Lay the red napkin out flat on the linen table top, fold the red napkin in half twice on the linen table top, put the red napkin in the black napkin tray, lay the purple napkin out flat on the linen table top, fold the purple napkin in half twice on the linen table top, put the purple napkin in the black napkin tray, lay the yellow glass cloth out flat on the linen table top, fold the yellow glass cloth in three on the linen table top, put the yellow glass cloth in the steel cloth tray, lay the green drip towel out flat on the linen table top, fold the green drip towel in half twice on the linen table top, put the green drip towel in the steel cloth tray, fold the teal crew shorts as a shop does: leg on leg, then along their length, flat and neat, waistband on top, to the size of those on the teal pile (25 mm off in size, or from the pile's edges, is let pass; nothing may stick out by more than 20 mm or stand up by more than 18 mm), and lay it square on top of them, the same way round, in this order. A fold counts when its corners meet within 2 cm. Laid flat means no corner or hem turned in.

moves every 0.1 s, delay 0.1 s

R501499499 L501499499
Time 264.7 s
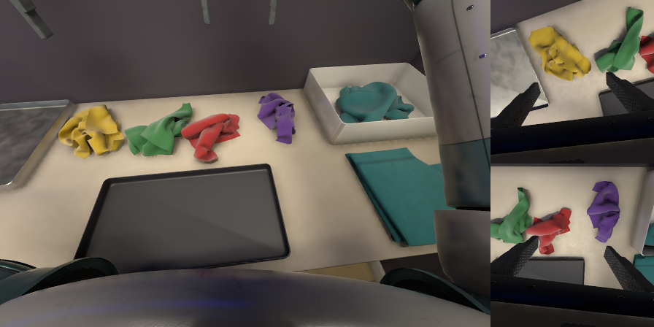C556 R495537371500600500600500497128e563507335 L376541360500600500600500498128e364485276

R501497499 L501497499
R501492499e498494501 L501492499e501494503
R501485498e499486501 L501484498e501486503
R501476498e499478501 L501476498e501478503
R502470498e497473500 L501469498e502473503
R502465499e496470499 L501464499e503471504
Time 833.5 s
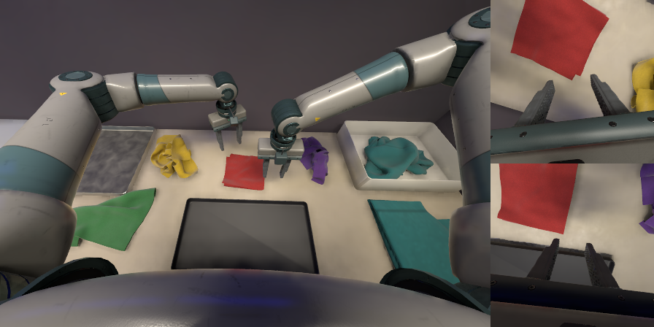C556 R524641335500600500600500497050e600535334 L483646375500600500412500453070e406564340

L498506500500493500490
L496512501500487500500
L495515502501482500493
L494517502501480500500
L495518501501479499494
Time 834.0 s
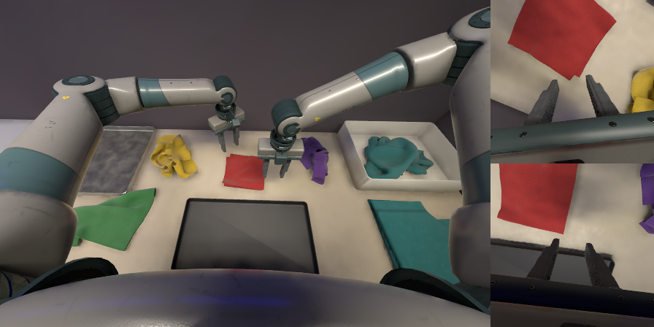C556 R524641335500600500600500497050e600535334 L482650375500600500420500440053e406567340

L496519500501479499500
L497519500501479499500
L498520500500484500500
L499519500500490500500e505510499
L500519500
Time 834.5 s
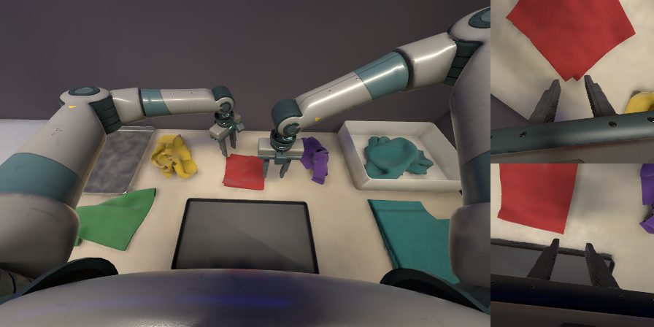C556 R524641335500600500600500497050e600535334 L480659376501600501440501420047e405572338

L500518499501499500503
L500516498
L499512499500500500496
L499507499500500500500
hold
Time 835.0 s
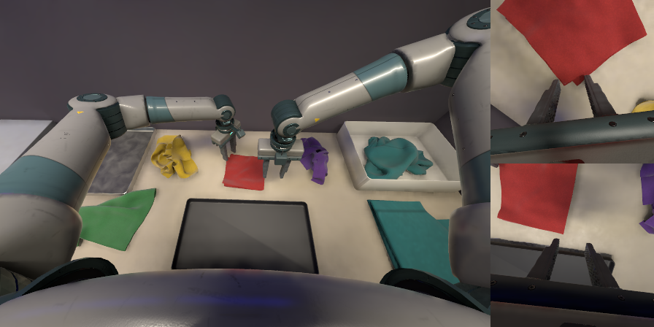C556 R524642335500600500600500497050e600535334 L480666376501600501441501419046e406576338

hold
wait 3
L500501499
L500502499
L501505499
L501506499
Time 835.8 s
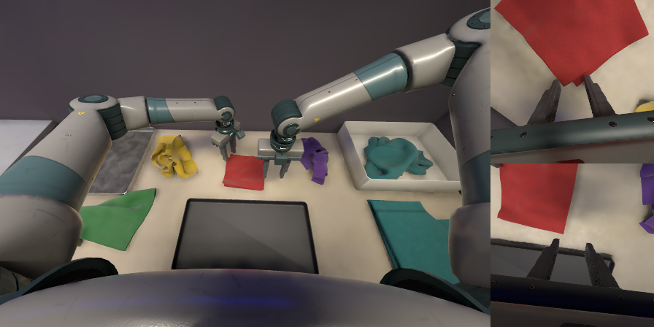C556 R524642335500600500600500497050e600535334 L480667376501600501441501419046e406577338

L500508499
L500508499
L500506499
L500504499
hold
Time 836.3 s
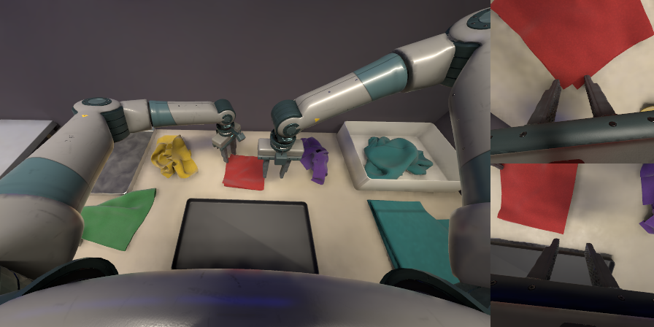C556 R524642335500600500600500497050e600535334 L480670376501600501441501419046e407579338

L500504499
hold
hold
L500503500501501500493
R500499499 L500503501501502500490
L501503502501503500500
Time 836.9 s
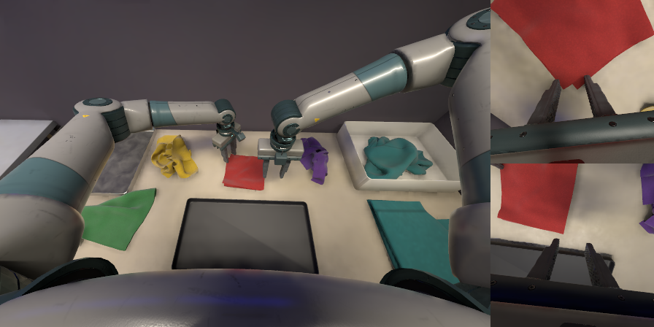C556 R524642335500600500600500497050e600535335 L480670377501600501441501419043e407579338

L501503502500504500494
L501503502500505500500
L500503502501505500495
L500503503501506500500
L500503503501505500500
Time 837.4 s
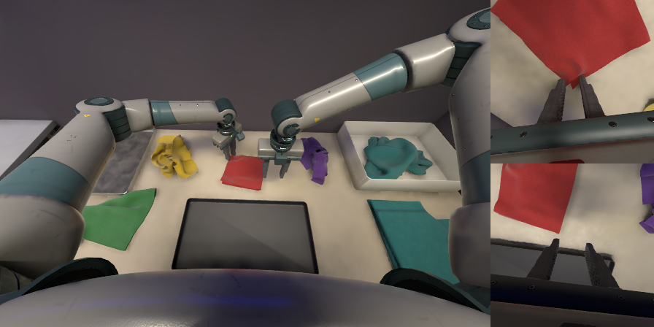C556 R524642335500600500600500497050e600535335 L481670378501600501436501423027e408579338

L500503502501504500500
hold
hold
L499503500500500500503
hold
